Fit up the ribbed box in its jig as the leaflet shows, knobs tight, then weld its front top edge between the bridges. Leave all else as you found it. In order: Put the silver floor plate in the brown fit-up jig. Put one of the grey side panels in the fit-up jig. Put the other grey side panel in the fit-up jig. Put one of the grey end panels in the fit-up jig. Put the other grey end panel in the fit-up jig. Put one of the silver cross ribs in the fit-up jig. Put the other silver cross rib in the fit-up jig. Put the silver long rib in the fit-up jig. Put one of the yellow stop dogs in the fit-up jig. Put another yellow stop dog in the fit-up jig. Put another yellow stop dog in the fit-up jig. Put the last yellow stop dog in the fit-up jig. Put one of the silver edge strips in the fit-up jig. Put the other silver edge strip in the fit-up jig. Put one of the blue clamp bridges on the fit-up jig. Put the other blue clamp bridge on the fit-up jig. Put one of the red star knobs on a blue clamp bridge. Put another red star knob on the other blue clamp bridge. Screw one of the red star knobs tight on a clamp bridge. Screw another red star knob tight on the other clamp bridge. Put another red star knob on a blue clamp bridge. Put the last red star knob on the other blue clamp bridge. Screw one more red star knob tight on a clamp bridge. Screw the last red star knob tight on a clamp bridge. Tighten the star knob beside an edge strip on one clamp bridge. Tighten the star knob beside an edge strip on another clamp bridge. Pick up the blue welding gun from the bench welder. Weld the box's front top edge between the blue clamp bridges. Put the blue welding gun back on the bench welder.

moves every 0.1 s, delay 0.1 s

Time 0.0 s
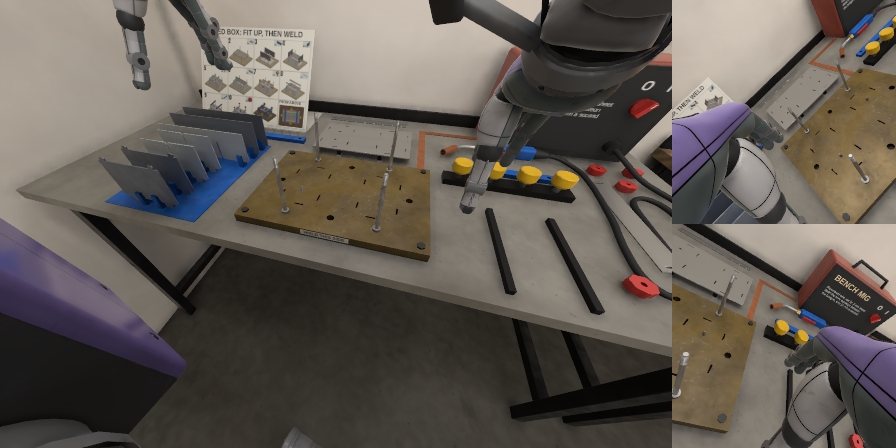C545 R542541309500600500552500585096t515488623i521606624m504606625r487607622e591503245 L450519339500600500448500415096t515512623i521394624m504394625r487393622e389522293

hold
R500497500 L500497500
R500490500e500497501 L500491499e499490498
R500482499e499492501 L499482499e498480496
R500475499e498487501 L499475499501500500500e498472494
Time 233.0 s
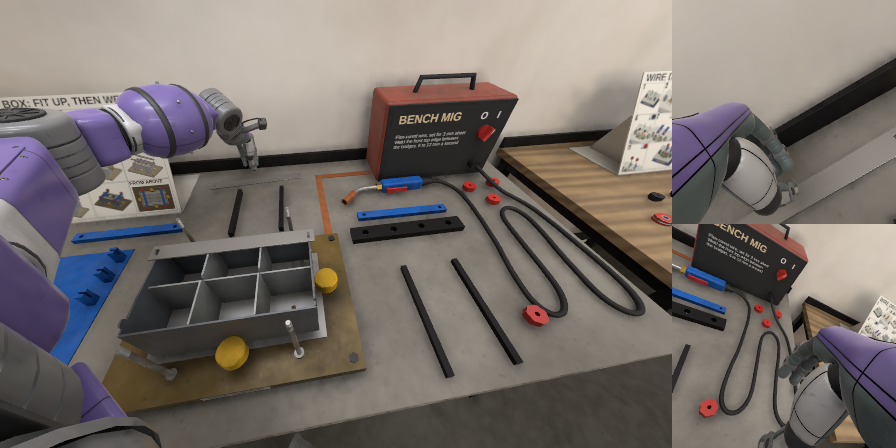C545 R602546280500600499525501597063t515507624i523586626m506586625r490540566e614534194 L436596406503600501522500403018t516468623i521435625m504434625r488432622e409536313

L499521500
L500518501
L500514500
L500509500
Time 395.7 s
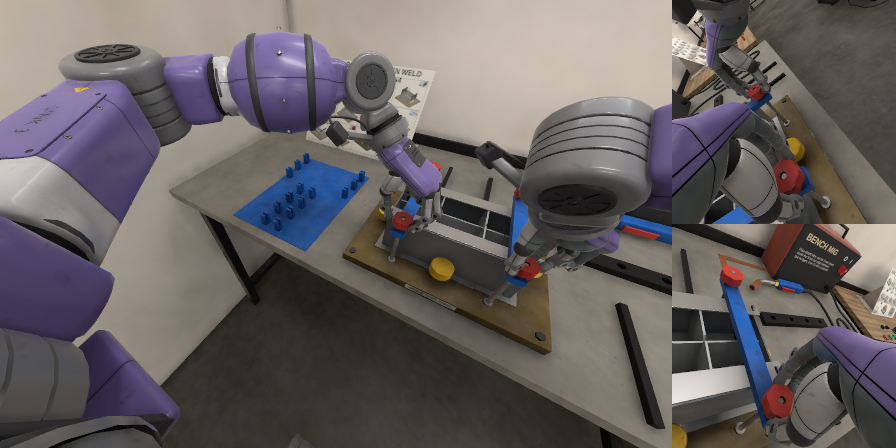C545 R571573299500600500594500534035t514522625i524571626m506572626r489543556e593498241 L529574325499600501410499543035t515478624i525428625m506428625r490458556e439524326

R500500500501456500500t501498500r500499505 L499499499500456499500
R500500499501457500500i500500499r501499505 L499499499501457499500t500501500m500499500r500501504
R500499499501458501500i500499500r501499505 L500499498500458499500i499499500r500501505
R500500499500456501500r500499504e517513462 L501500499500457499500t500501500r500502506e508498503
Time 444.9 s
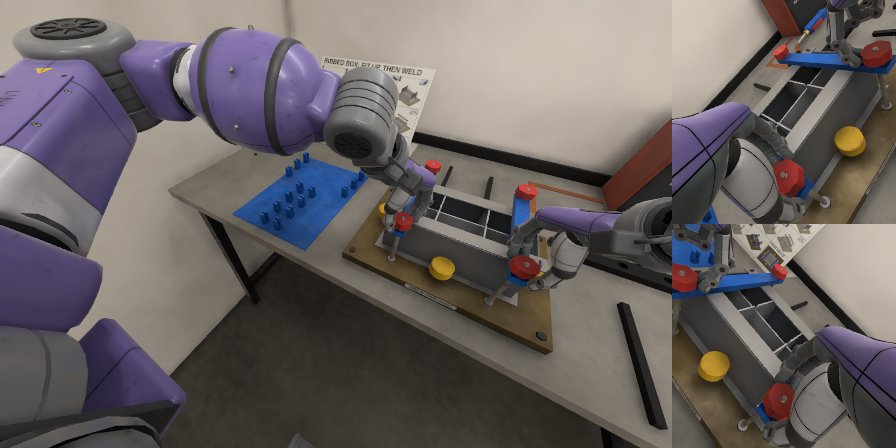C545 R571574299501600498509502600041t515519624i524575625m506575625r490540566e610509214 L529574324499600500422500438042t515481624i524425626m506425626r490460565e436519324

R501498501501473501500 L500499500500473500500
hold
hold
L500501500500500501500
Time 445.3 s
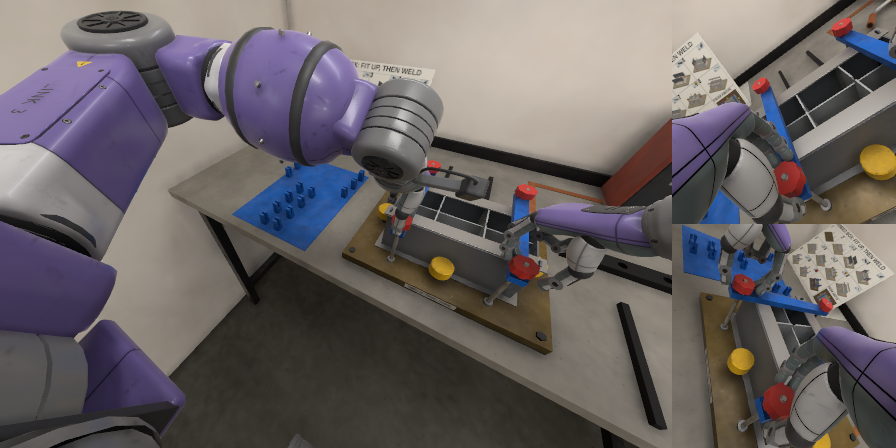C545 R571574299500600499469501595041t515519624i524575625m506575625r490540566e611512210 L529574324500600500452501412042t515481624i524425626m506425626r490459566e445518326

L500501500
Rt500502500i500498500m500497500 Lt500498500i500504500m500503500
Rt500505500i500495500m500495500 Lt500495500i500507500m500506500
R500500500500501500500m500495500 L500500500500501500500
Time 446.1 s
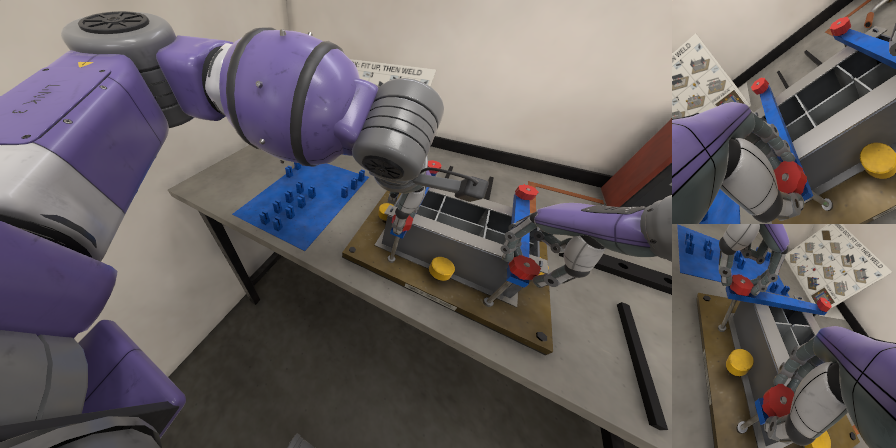C545 R571574299500600500472500596032t515525625i524571626m506572625r490540566e611512210 L529574324500600501450500413031t515477624i524430626m506431626r490459566e445518326

R500500500500510500500t501511497i499491498m500493498r500500499 L500500499500510500500t502482495i498515497m500512497r500500498
R500500500500519500500t502524492i499484496m499486495r500500497 L500500500500519500500t503469488i497521494m499519493r500500497
R499500500500525500500t504531488i498481495m499483494e496491507 L499500499500524500500t503465485i497522493m499519492
R499499500500526500500t505532487i498482495m499484494r500500497 L500499499499526500500r500500497
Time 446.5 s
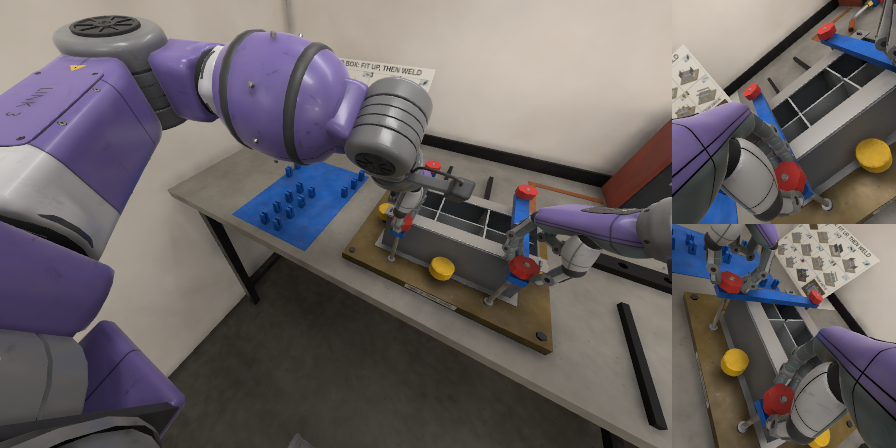C545 R571574299500600499485501599028t514527624i524570625m506571625r490540565e611511210 L529574324499600501439500421027t517474624i524432626m506433625r490459564e441519325

R500499500500525500500t508534485i497482494m499482493r500500497 L500499499499526500500t499466486m501517493r500500497
R501499500500525500500 L501499498499526500500t496467486i498523492e484503497
R501499500500526500500t510534485r500500497 L501499498500526500500t493467486r500500497
R501499500500525500500 L501499497500526500500t490467486
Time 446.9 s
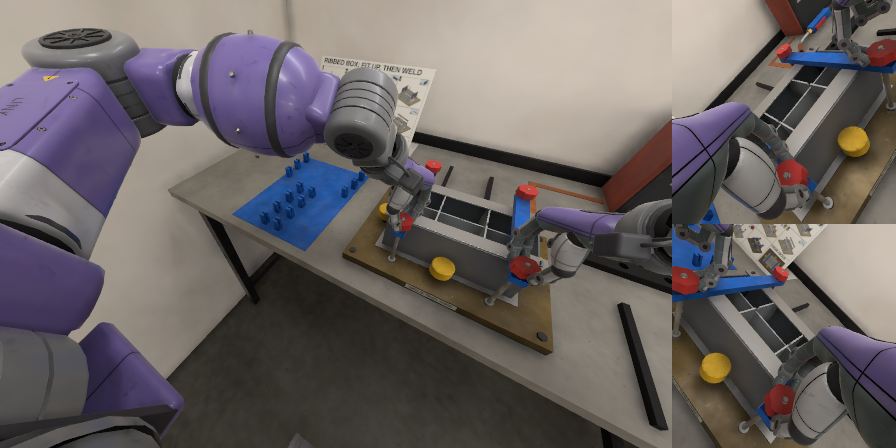C545 R570574299499600499520501598026t511528624i524568625m506571625r490541561e610509215 L529574325499600500415500447025t525473624i523431626m505434625r490459561e434521324

R501499500500521500500t511535485i497483495r500501497 L501499497499521499500
R502499500500514499500 L501499497499514499500t488467486m500515494r500499498
R502499500500510499500 L500499497500511500500
R502499499500509500500r500501498 L500499497500510500500t486467486i498522493r500499498
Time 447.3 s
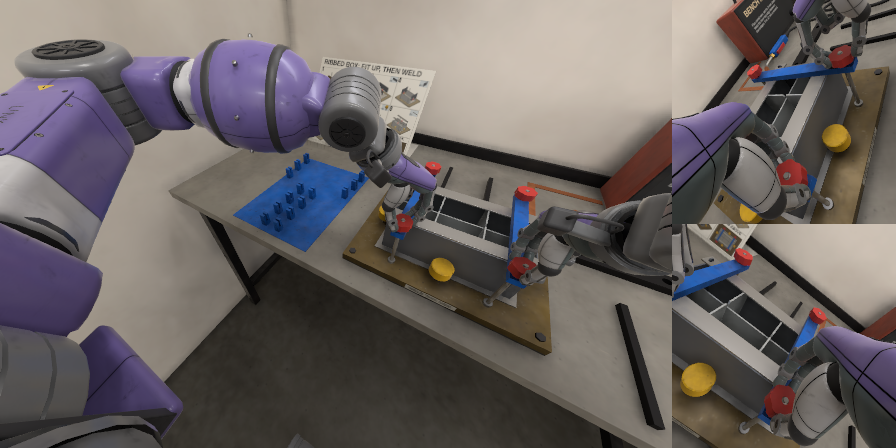C545 R570575299499600500546500589026t511528624i524568625m506571625r490541558e608508221 L529575325500600500404500471024t525473624i523432626m505435625r490459558e431523323

R502499499500510500500e495495507 L500499497499510500500e500498500
R502500499499510500500 L500499498499511500500t485467485r500499499
R502499499499510500500t512535485r499501500 L500499498500511501500
R502499499500510500500 L500499498500510501500t484467485
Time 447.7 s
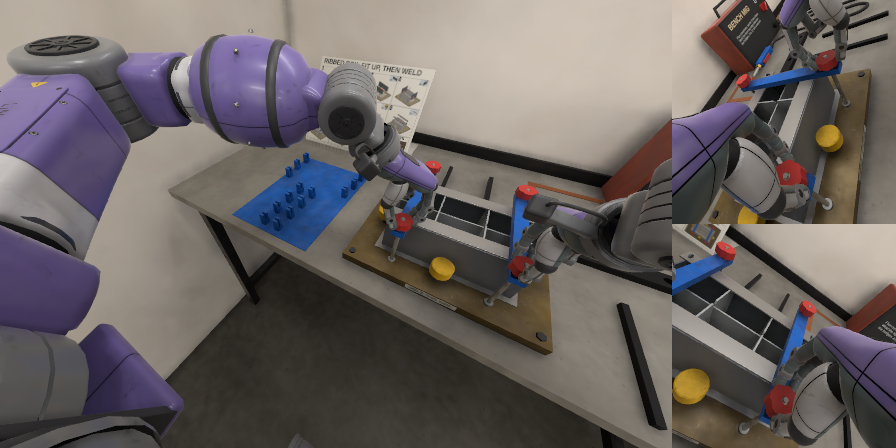C545 R570574299499600500557500582026t511528624i524568625m506571625r490542556e606505224 L529574325500600500401500483024t524473624i523432626m504435625r490458556e430522323

R502500499500509500500 L500499498500510500500
R502500499500509500500 L500499498499510500500
R500500499500499500500 L500500499500499500500
Rt513535484
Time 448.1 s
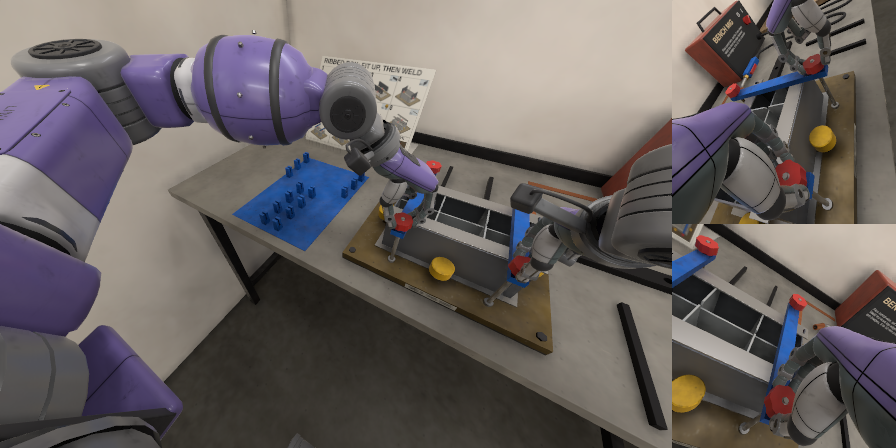C545 R570574299499600501566500575026t512528624i524567625m506571625r489543556e605505227 L529574325500600500400500495024t524473624i523432626m504435625r490457556e431523323

hold
hold
hold
R501500500500510500500
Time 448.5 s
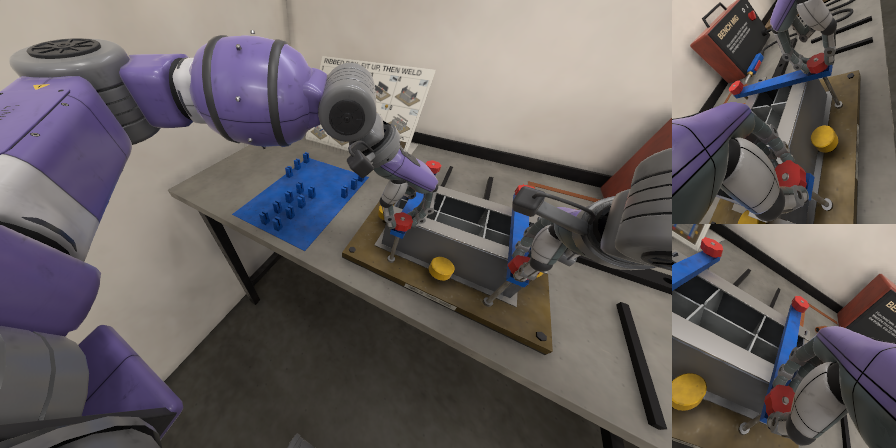C545 R570574299499600501562500578026t514528624i524568625m506571625r489543556e605506226 L529574325500600500401500489025t522473624i523432626m504435625r490457556e430523323

R501500500500520500500 Li499521493m502515493
R500500500500525500500e486493523
R501500500499526500500
R501500500499527500500 Li498519494m500515494
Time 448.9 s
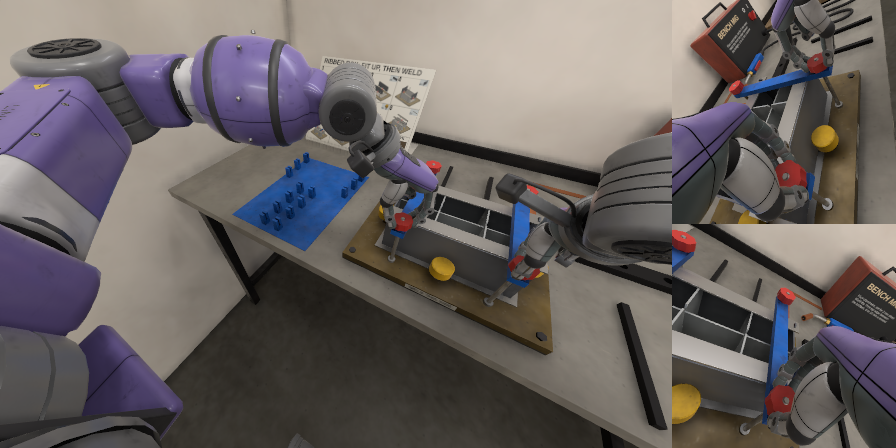C545 R570574299499600501577500564025t514529623i524567625m506571625r489543556e602504231 L529574325500600500401500489025t522473624i524433626m506434625r490457556e430523323

R501500499499525500500
R501500499500520500500
R502500498499514500500
R502500498499511500500t514534485m499480492
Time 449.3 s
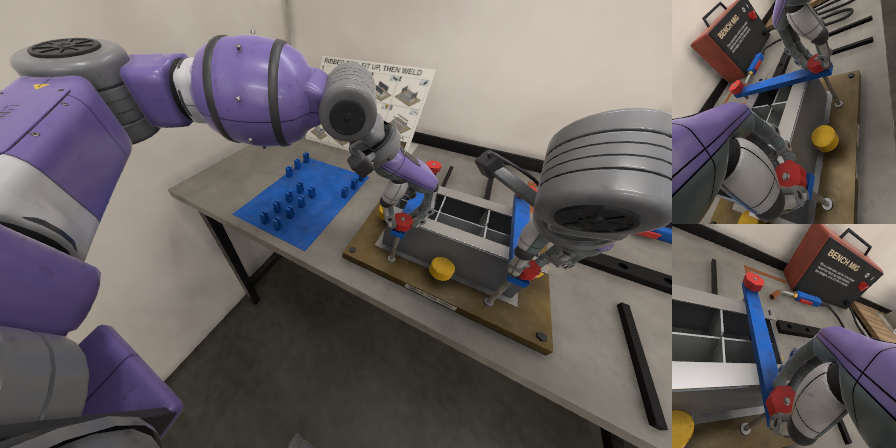C545 R570574300499600501593500537025t512529623i524566625m507572625r489543556e598504239 L529574325500600500401500489025t522473624i526433626m506434625r490457556e430523323

R500500499500499500500 L500500499500500500500
hold
hold
hold
